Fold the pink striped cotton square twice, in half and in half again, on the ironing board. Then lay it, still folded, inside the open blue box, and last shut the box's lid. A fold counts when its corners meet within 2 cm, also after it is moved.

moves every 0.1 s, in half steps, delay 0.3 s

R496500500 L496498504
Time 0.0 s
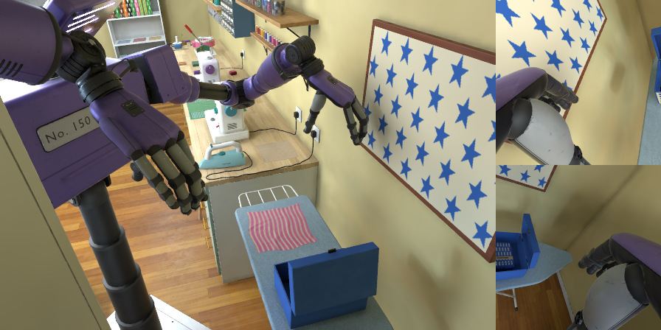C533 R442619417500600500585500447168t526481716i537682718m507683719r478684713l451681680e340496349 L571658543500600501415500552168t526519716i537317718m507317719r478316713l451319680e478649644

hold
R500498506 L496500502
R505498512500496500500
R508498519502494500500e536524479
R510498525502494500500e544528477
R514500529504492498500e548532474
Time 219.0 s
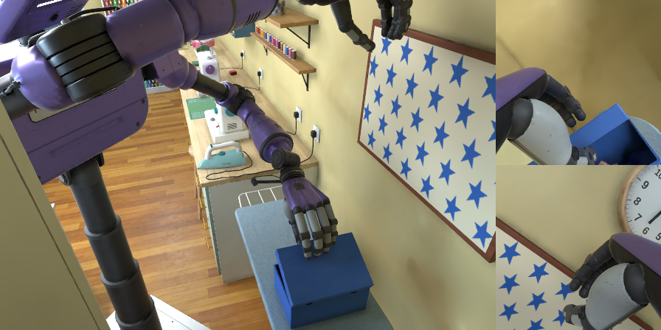C533 R584557490551585512583447520031t526554718i537610719m507610719r478611713l452614691e423534398 L534715449513581442483559579060t526461718i537375719m507375719r478374713l452370691e471655628

L492542527492498499500e441566466
L492542527496498500500e460546469
L492542525e480530473
L495542514e496524468
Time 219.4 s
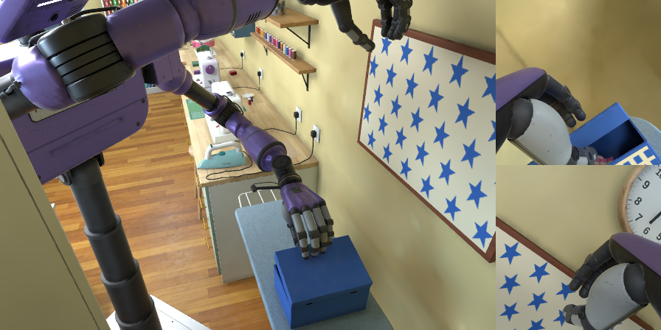C533 R583557491551585512583448520031t526554718i537610719m507610719r478611713l452614691e423535398 L533721454514575435484566573060t526461718i537375719m507375719r478374713l452370691e451671627

L494538504e507520465
L496532500e513514467
L496532500m500503500e520508472
L496528498m500505500e528504476
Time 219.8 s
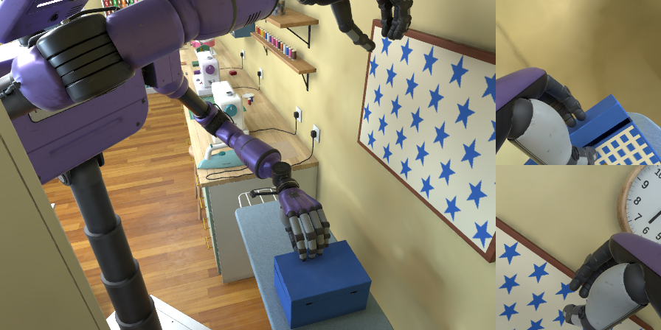C533 R583557491551585512583447520031t526554718i537610719m507610719r478611713l452614691e423535398 L532729458515573434484568572061t526461718i537375719m507373719r478374713l452370691e443677624

Le533498481
Lm500507500
L496520496506500504500m500508500
Li499503500m500509500
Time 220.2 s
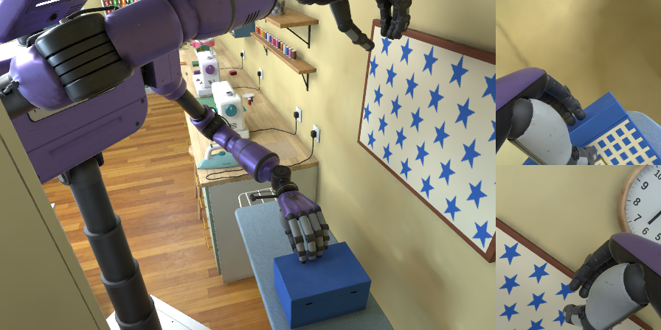C533 R583557491551585512583447520031t526554718i537610719m507610719r478611713l452614691e423535398 L532731459516572433485569571063t526461717i537374719m507370719r478374713l452370691e441679622

Lm500509499
L498512498508500503500m500510499
L496490502514500505500e584450518
L496466506519500507500m500510498
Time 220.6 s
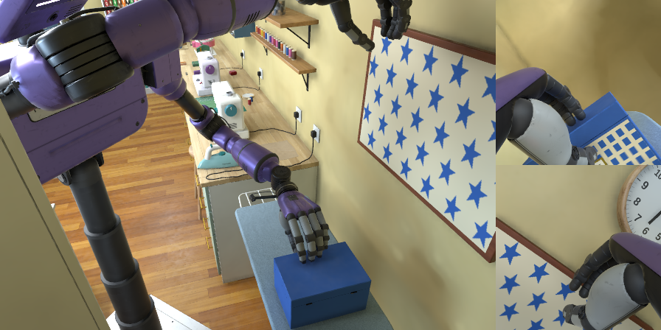C533 R583557491551585512583447520031t526554718i537610719m507610719r478611713l452614691e423535398 L532731459516572432485569570062t526461717i537374720m507371720r478374713l452370691e440680622

L495444514519502507500m500508498e617402539
L496428520516502503500i501499500m500498500e601404530
L492424525516502503500m500494501e586408523
L492424531514502503500e572414519
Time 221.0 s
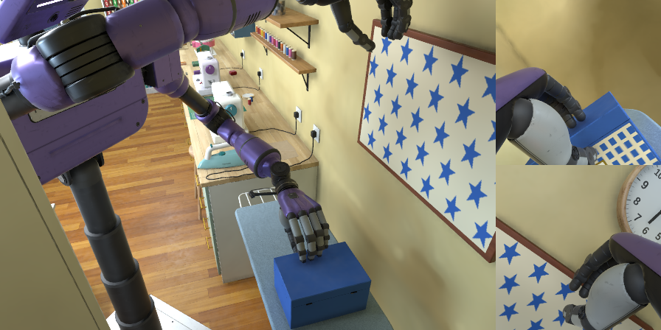C533 R584557490551585512583447520031t526554718i537610719m507610719r478611713l452614691e423535398 L532727459514578439482563576056t526461717i536376719m507381718r478374713l452370691e456664632

L494430533514502503500e553432512
L492438533514502503500m500499500
L490446529512502503500
L490452523508502503500
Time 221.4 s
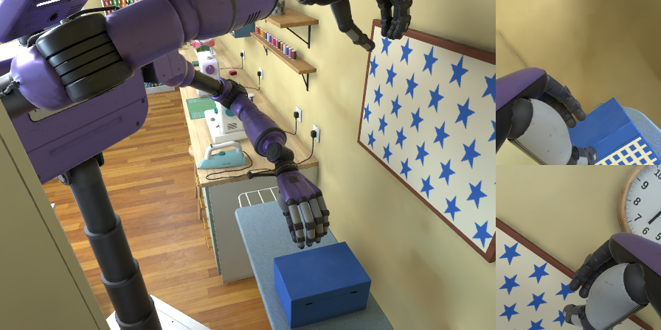C533 R583557490551585512583447520031t526554718i537610719m507610719r478611713l452614691e423534398 L530712465512585449481553583059t526461718i537375720m507376719r478374713l452370691e470640642

L491458519508502503500
L493466519508502501500
L495476512
hold
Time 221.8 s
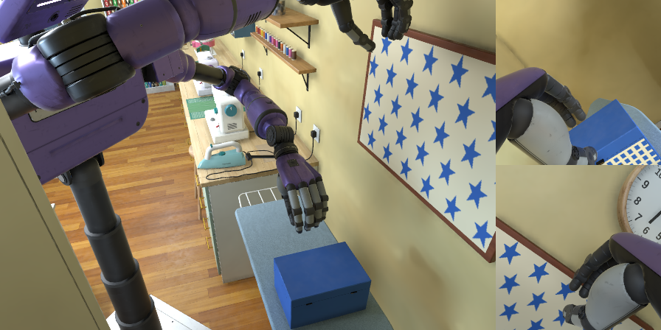C533 R583557490551585512583447520031t526554718i537610719m507610719r478611713l452614691e423534398 L529701471510589456480545587060t526461718i537375720m507375719r478374713l452370691e473631646

hold
hold
hold
hold
